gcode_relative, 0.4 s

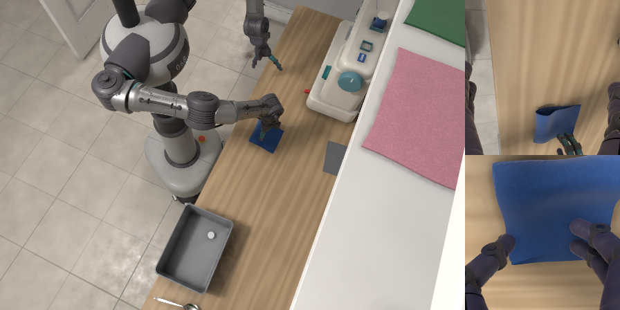R 404 3 827, 0 0 -100, 0 100 0, 35, tips 0 -23 96, 8 23 97, -8 23 97. L 320 205 902, 31 0 -95, 95 0 31, 83, tips 0 50 96, 8 -50 97, -8 -49 97. Camera 505 -493 1845, -15 34 -93, 91 42 0

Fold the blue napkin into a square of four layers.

T1 G91 G1 X1.4 Y3.0 Z-31.6 A0.0 B0.0 C0.0 S35.5
